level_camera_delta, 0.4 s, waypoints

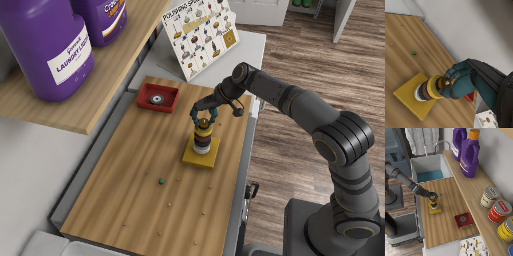R 55 720 634, 1 100 -1, -99 1 15, 24, tips 11 21 104, 20 58 105, 5 58 105. Base. Camera 902, 2 76 64, 100 -3 0

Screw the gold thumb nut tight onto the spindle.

R501500500501612501485t503515496i499492498m500492498 B500500500
